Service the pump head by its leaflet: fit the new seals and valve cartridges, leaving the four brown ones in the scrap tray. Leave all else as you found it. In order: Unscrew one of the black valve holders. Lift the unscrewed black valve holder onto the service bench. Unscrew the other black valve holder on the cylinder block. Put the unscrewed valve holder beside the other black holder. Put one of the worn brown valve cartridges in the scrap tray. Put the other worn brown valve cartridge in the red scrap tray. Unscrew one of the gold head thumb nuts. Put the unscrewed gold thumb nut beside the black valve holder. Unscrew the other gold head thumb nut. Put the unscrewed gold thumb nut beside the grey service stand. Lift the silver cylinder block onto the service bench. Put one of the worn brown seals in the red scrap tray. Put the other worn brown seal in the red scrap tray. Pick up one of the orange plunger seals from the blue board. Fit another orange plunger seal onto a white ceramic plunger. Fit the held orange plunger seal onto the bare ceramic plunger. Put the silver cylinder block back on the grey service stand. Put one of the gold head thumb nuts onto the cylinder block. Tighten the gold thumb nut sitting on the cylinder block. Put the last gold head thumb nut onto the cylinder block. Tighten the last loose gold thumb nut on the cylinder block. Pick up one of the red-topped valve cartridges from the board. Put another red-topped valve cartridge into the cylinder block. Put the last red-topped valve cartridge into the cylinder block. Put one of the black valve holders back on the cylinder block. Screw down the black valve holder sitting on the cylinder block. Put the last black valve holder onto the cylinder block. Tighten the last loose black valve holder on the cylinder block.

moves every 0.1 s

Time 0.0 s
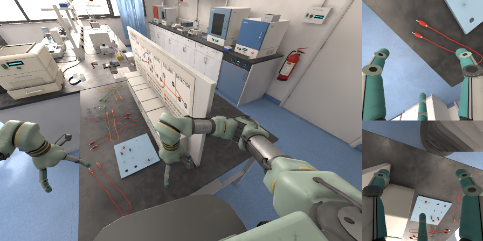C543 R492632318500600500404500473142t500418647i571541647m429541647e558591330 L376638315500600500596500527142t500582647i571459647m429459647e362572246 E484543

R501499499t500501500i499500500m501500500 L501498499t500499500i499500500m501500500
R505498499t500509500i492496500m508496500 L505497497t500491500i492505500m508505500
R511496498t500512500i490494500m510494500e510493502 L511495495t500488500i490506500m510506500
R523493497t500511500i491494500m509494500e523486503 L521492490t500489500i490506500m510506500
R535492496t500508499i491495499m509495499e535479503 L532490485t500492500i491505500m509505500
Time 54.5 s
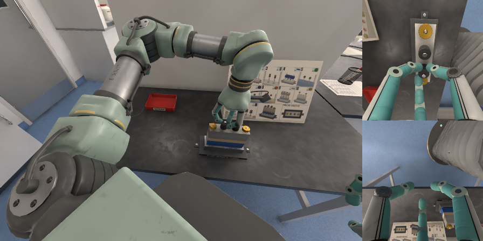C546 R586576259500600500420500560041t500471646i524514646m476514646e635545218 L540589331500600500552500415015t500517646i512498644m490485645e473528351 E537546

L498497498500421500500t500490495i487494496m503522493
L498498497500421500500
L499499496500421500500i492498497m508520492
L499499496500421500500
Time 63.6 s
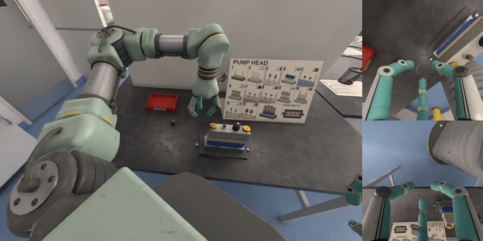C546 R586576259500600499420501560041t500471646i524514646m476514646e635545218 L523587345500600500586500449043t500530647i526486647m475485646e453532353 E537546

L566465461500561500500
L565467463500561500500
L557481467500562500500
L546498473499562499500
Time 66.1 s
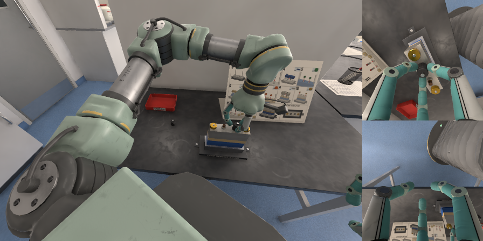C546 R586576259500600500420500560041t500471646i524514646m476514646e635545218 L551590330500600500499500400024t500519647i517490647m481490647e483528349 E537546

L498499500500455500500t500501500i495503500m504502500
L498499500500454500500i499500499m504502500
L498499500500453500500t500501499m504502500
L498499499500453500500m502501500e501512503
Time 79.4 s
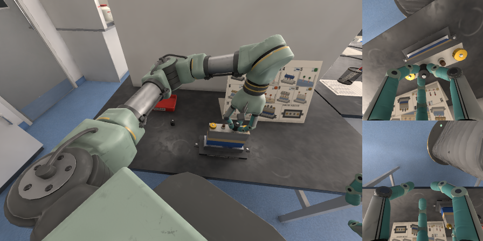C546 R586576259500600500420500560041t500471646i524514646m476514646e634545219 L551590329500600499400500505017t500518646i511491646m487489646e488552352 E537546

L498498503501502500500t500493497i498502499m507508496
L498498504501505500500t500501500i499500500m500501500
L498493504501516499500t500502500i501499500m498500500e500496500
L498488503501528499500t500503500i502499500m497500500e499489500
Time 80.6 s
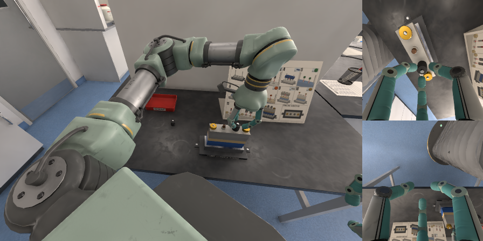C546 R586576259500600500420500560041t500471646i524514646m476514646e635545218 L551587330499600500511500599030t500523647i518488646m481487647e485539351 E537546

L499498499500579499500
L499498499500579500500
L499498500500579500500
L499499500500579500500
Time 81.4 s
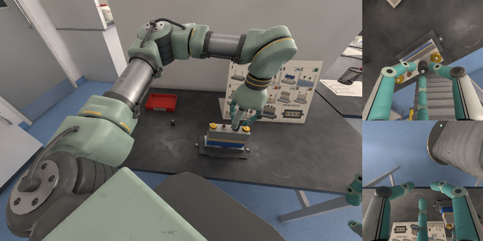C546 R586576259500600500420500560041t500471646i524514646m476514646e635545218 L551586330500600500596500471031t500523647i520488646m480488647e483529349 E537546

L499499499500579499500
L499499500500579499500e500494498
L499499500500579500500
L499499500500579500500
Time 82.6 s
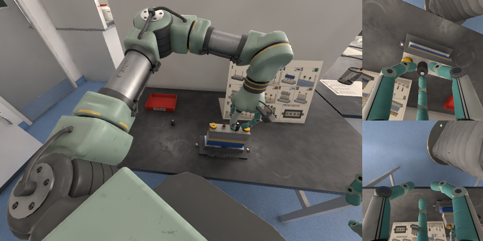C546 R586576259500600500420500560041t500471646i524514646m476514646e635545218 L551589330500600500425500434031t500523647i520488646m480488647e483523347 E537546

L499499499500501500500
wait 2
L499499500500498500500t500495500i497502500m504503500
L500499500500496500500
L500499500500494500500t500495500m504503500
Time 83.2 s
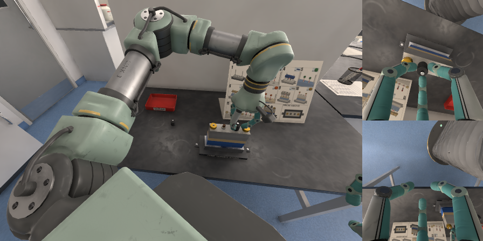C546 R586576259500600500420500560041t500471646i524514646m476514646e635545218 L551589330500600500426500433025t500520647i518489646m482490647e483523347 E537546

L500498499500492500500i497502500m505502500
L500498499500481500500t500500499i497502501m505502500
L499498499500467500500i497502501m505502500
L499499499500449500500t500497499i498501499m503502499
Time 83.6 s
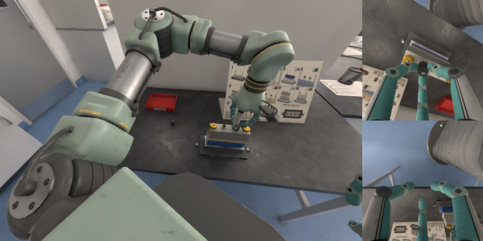C546 R586576259500600500420500560041t500471646i524514646m476514646e635545218 L551589330500600500439500421021t500520647i516491647m485491648e483523347 E537546

L499499499500435500500t500492497i494503496m507505495
L499499499500427500500t500489496i491505494m509508493
L499498499501423499500i491505495m510509494e501513504
L499498500501421500500t500490496i490506495m511510493
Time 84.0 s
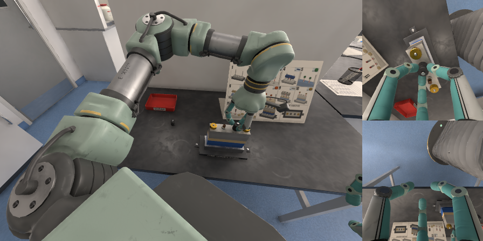C546 R586576259500600500420500560041t500471646i524514646m476514646e635545218 L551589330500600500499500400019t500519646i515491646m486491646e483525348 E537546

L500498499500421500500t500489495i489506494m512510492
L500498500500421500500t500489495i489507494m513511492
L500498500501421499500
L500497500501420500500
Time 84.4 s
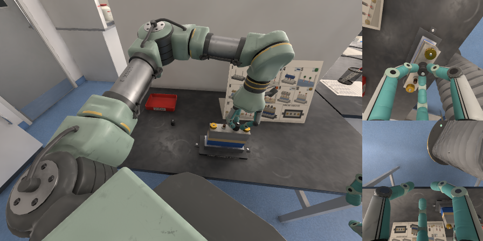C546 R586576259500600500420500560041t500471646i524514646m476514646e635545218 L551589330500600500583500444019t500518646i514491646m486491646e484529349 E537546

L500498500501420500500
L500498501500420500500
L500498501501421500500e503516503
L500498501501421499500
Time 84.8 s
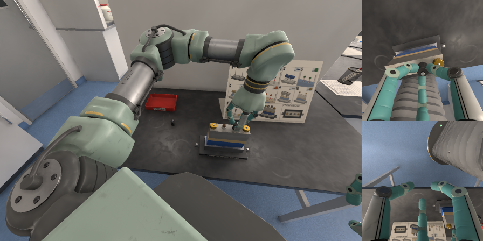C546 R586576259500600500420500560041t500471646i524514646m476514646e635545218 L551589330499600500596501528018t500518646i514491646m486491647e484533350 E537546

L500497501501421500500
L500497501500420500500
L500497501500420500500t500490496m512512492
L500497501501420500500
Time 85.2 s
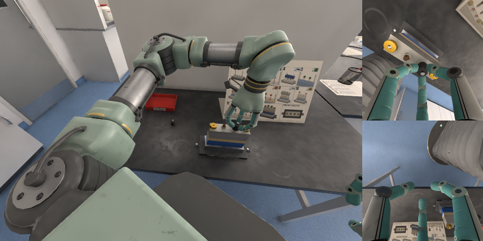C546 R586576259500600500420500560041t500471646i524514646m476514646e635545218 L551588330499600500539501592019t500517646i515490646m486490647e485538351 E537546

L500497500501420500500
L500497500501421500500i488508493m512513492
L499498501501421500500e505521501
L499498501500421500500
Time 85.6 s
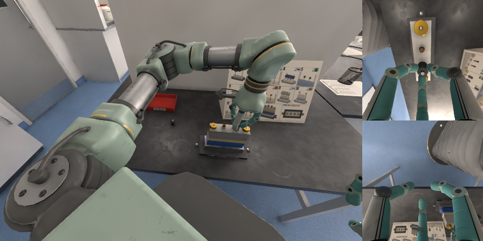C546 R586576259500600500420500560041t500471646i524514646m476514646e635545218 L551588329499600500454500589018t500518646i515491646m486491646e486543351 E537546

L499498501500420499500
L498498501500420500500
L498498500501424500500
L498498500500445500500
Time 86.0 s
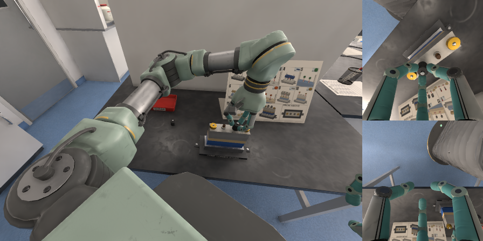C546 R586576259500600500420500560041t500471646i524514646m476514646e635545218 L551588330500600499402500522018t500518647i515491646m487491646e488550351 E537546

L498498500500469500500
hold
hold
hold
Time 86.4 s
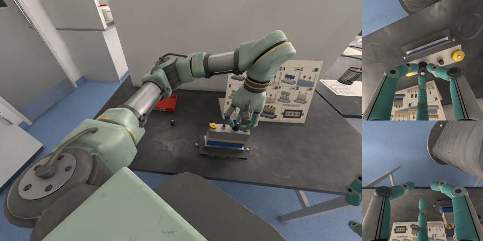C546 R586576259500600500420500560041t500471646i524514646m476514646e635545218 L551588330500600499400500495018t500518647i515491646m486492646e488552351 E537546

hold
L499498500500502500500t500495498i493504497m506506497
L499498499500505500500t500501500i499500500m501500500
L499496499500516500500t500501500i501499500m499499500
L498493499500528499500t500502500i502499500m498499500
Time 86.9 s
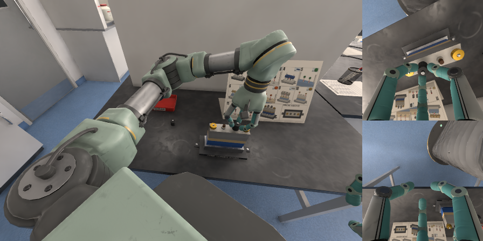C546 R586576259500600500420500560041t500471646i524514646m476514646e635545218 L551588330499600499400499501021t500520647i516490647m485491647e488551351 E537546

L498492499500547499500t500503499i504498499m497499499
L498492499500562499500t500503499m497499499
L499494499500573500500i502499500m496498500
L499496499500577500500t500501500e498483499
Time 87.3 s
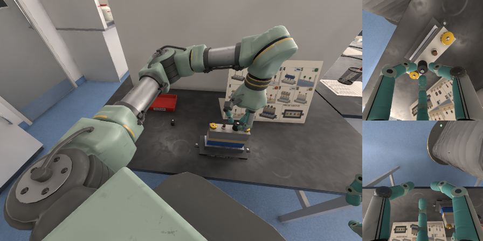C546 R586576259500600500420500560041t500471646i524514646m476514646e635545218 L551586329500600499412500548027t500523646i519489646m483490646e487545351 E537546

L499498500500579500500i501500501
L499499500500580500500
L499499500500580500500
L498499500500580499500m499500500
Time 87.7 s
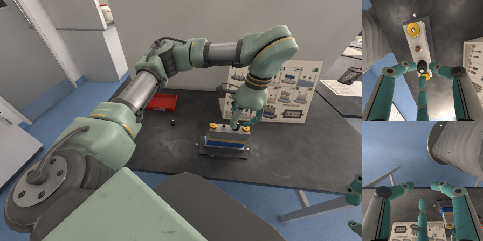C546 R586576259500600500420500560041t500471646i524514646m476514646e635545218 L551586330499600500492500600030t500523646i520488647m480488647e485540351 E537546

L498499499500580499500
L498499499500580500500
L499499499500580500500
L499499500500580500500
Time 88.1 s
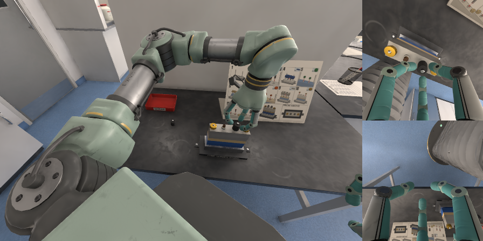C546 R586576259500600500420500560041t500471646i524514646m476514646e635545218 L551586329499600500572500569031t500523646i520488647m480489647e484534350 E537546

L499499500500580500500
L499499500500580500500
L499499499500579500500e499492498
L499498499500579500500
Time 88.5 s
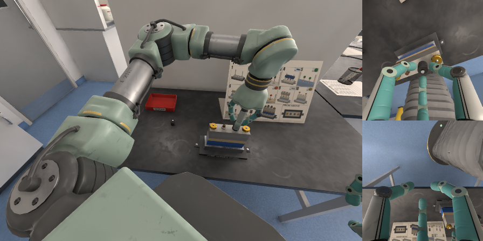C546 R586576259500600500420500560041t500471646i524514646m476514646e635545218 L551586330500600501600501498031t500523646i520488647m480489647e483529349 E537546

L499498500500580500500
L498498500500580500500
L499498500499580500500
L498499499499580500500
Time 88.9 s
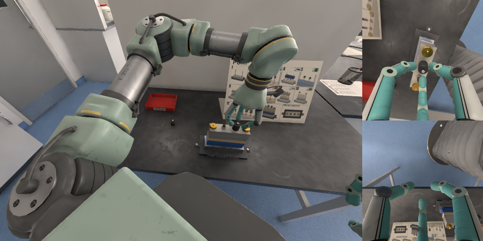C546 R586576259500600500420500560041t500471646i524514646m476514646e635545218 L551586330500600501562501422031t500523646i520488647m480489647e483526348 E537546

L499500499499580500500
L499503499500580500500
L499505499500580500500
L499505500500576499500
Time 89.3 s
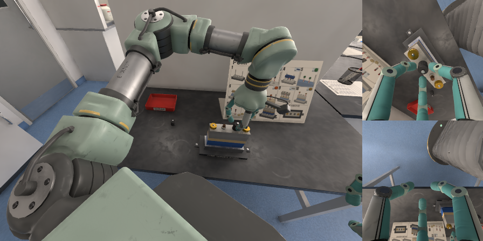C546 R586576259500600500420500560041t500471646i524514646m476514646e635545218 L551587330500600500468500405031t500523646i520488647m480489647e483523347 E537546

L499504500500555500500
L498502500500531500500
L499500499500513500500
L499499499
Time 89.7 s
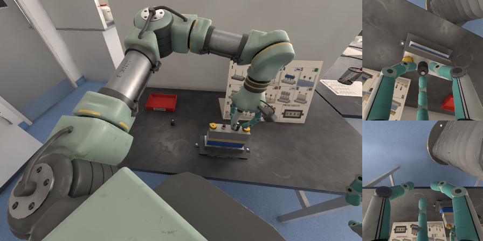C546 R586576259500600500420500560041t500471646i524514646m476514646e635545218 L551588330500600500428500430031t500523646i520488647m480489647e483522347 E537546

hold
hold
hold
L499499500500498500500t500496500i496503500m505502500
L499500500500496500500
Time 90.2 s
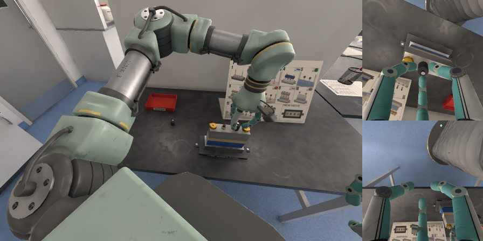C546 R586576259500600500420500560041t500471646i524514646m476514646e635545218 L551588330500600500427500431027t500521646i519489647m481489647e483522347 E537546

L499500499500494500500t500496500i495503500m505502500
L498499499500491500500t500501500i495502500m505503500
L498499499500481500500i495502500m504503500
L498499500500467500500t500499500i498501499m501501499
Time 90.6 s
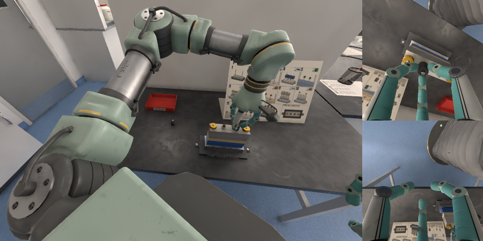C546 R586576259500600500420500560041t500471646i524514646m476514646e635545218 L551588330500600500437500422022t500521646i516491648m485491648e483523347 E537546

L498499499500450500500t500494498i493504496m506504496
L498499499500436500500t500490496i488506493m511507493e501511504
L499499499500427500500t500489495i485507492m513509492
L499498499500423500500t500490496
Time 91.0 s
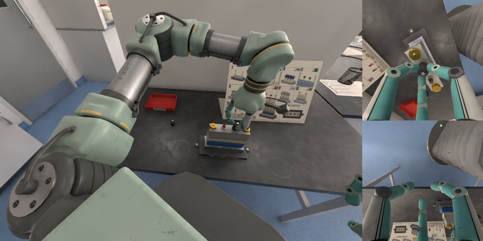C546 R586576259500600500420500560041t500471646i524514646m476514646e635545218 L551589330500600500502500400018t500519646i515493646m486490646e483525348 E537546

L499498499500421500500
L500498499501421500500
L500498499501421500500
L500498499501421500500
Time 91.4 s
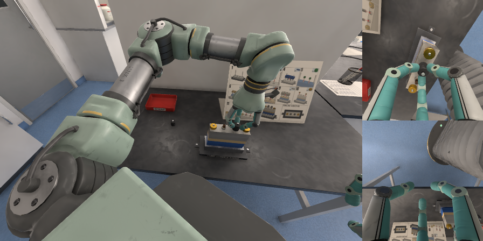C546 R586576259500600500420500560041t500471646i524514646m476514646e635545218 L551589330500600500578500437018t500518646i514492646m486490646e484528349 E537546

L500498499500421499500
L500498500500421499500e503516503
L500498500500421500500
L500498500500421500500
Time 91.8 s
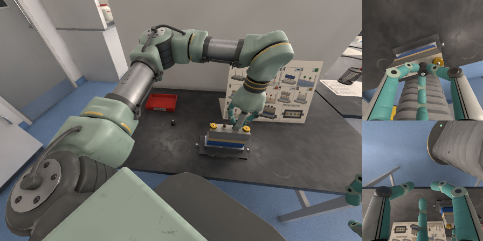C546 R586576259500600500420500560041t500471646i524514646m476514646e635545218 L551588330500600500598500520018t500518646i514492646m486490646e484532350 E537546

L501498500501421500500
L501498500501421500500
L500499500501421500500
L500499501500421500500e505519502
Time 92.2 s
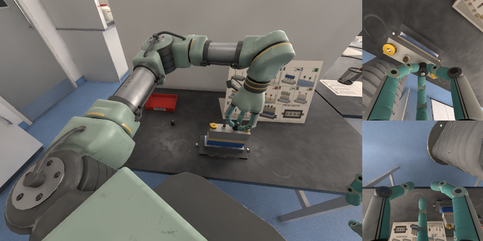C546 R586576259500600500420500560041t500471646i524514646m476514646e635545218 L551588330499600500557500582018t500518646i514492646m486489646e484537351 E537546

L500499501500421500500
L500499501500421500500i486506493m512511493
L500499501501421500500
L500499501501421500500
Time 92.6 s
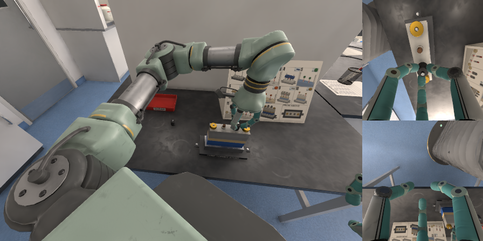C546 R586576259500600500420500560041t500471646i524514646m476514646e635545218 L551588330499600499463500593018t500518646i515492646m487489646e485543352 E537546

L500498501501420500500
L500498501501420500500
L500498501500421500500e508523499
L499499501500425500500
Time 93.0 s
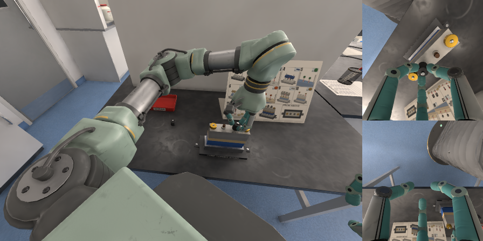C546 R586576259500600500420500560041t500471646i524514646m476514646e635545218 L551589330499600499405500531018t500518646i515492647m487490646e487548351 E537546

L499499501500445499500
hold
L499499500501487500500
Li485505492m511510493
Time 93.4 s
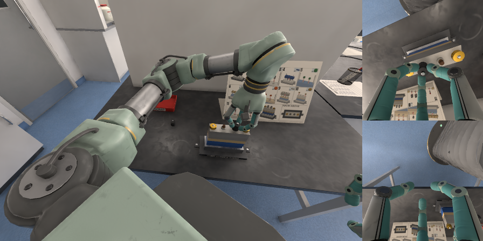C546 R586576259500600500420500560041t500471646i524514646m476514646e635545218 L551589330500600499400500494018t500518646i515492646m487490646e488553351 E537546

hold
hold
hold
L499499501500503500500t500495498i492503497m506505497
L499498501500506499500t500499500i500500501m501500500
